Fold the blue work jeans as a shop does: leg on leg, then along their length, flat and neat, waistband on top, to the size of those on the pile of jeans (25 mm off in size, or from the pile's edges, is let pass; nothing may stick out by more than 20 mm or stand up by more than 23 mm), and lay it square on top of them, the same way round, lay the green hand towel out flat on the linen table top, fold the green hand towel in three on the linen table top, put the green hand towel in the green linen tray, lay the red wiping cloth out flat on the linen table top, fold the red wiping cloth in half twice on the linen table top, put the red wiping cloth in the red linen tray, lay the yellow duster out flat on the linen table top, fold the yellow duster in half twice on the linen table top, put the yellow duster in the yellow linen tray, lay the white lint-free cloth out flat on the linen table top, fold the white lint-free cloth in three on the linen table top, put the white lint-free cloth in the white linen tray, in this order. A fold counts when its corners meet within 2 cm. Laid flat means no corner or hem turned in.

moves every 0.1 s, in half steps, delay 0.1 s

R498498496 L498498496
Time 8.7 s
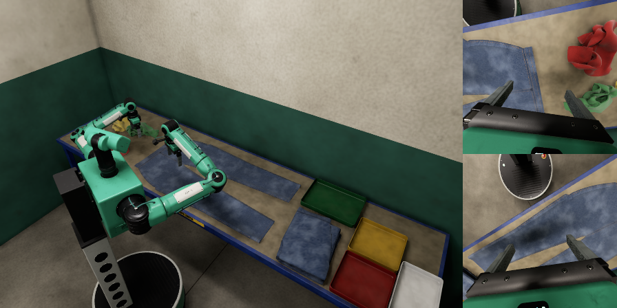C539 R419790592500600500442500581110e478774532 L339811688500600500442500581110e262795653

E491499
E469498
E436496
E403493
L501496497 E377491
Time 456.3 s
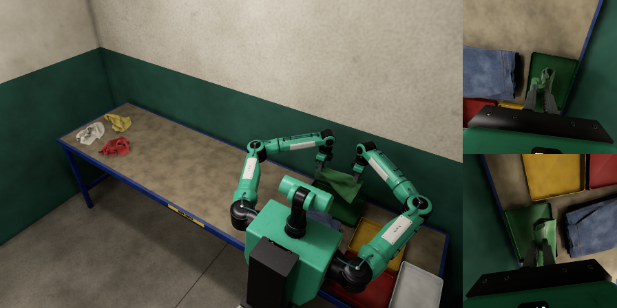C539 R664797556500600499443500418011e689752467 L622797579500600501556500583014e531762576

hold
hold
R499496496 B500501500
B499506500
B497513500
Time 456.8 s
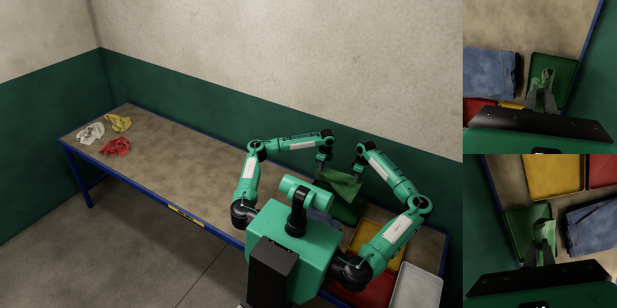C539 R664796556500600499443500418011e689752467 L622797580500600500556500583014e531762576

B495519500
B494526500
B492532500
B491538500
B490543501
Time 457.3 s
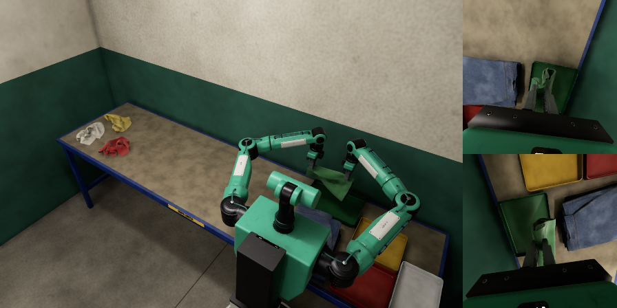C539 R653796560500600499443500418011e678752471 L611797584499600501556500583014e520762580

B489549501
B487554501
B486558501
B486562501
B485565501
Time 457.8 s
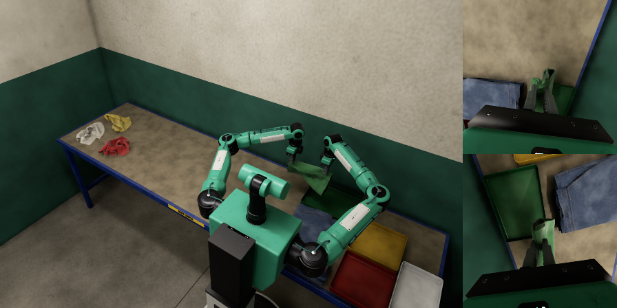C539 R624796572500600499443500418011e652752482 L581797596500600500556500583014e494762590

B484568500
B484569500
B484570501
B483570501
B483572501
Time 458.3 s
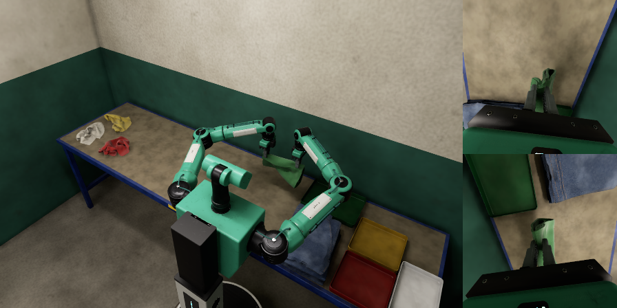C539 R588796587500600499444500417011e618752496 L545797610500600500556500583014e459762604

B484570501
B484569501
B484568500
B485564500
B486562501
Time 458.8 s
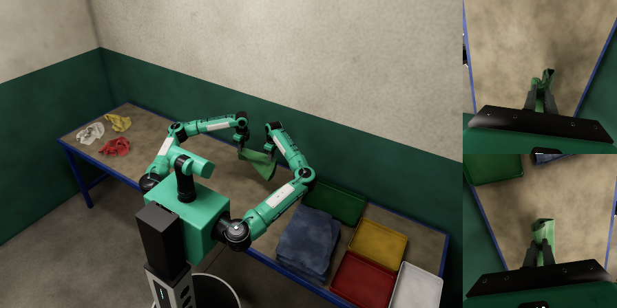C539 R552796601500600499444500417011e581752511 L509797625500600500556500583014e422762619

B487557501
B487553501
B488548501
B490544501
B491538500
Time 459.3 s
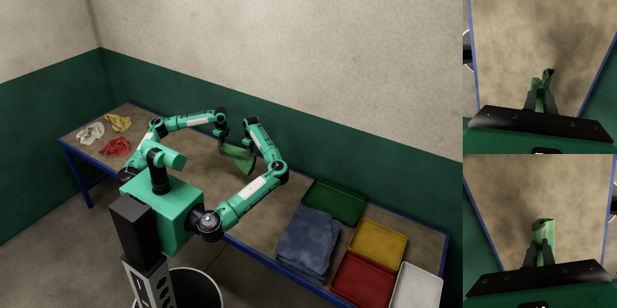C539 R523796612500600499444500417011e552752522 L481797636500600500556500583014e393762630

B493532500
B494525500
B496519500
B497513500
hold
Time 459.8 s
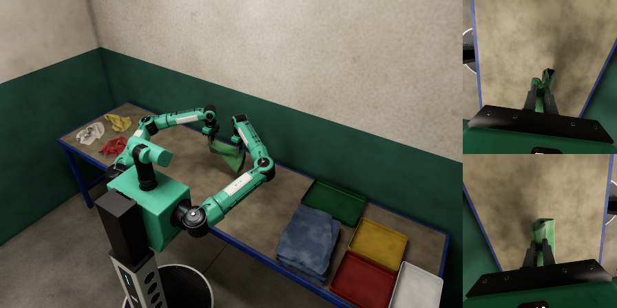C539 R509796618500600499444500417011e537752529 L467797641500600500556500583014e377762636

hold
hold
hold
hold
hold
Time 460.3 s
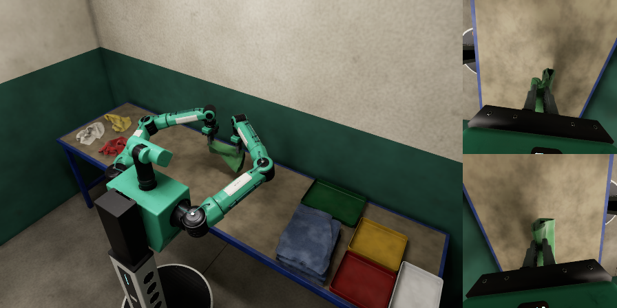C539 R509797618500600499444499417011e535752529 L467797641499600500556500583014e376762637

hold
hold
hold
R491488484 L494492485
R484478470 L488484472
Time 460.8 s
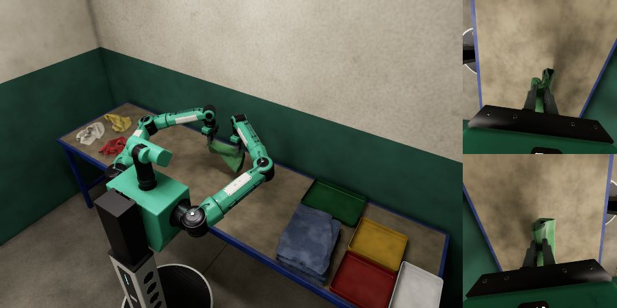C539 R509796618500600499444499417011e535752529 L467797641500600500555500583014e376762637

R476466458 L483476458500502500500e487472499
R472460452 L479472449e483462497
R469458448 L477472445e486474497
R469458448500502500500 L478474447e490488500
R470456450 L479476449498502501500
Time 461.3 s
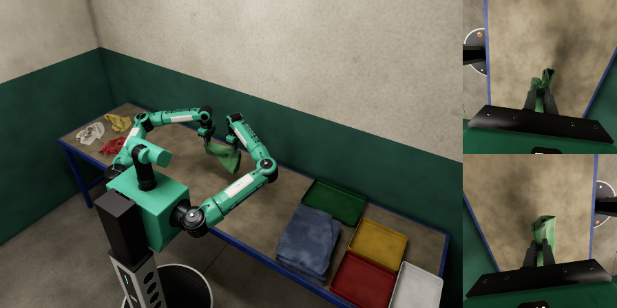C539 R502787606501600500444500417011e539748523 L462791629500600501556499583014e372756636

R470458450 L483484446
R469460451 L486494441
R468460449 L489502437
R468458449e502478479 L490512436
R469460451e501476480 L493516437
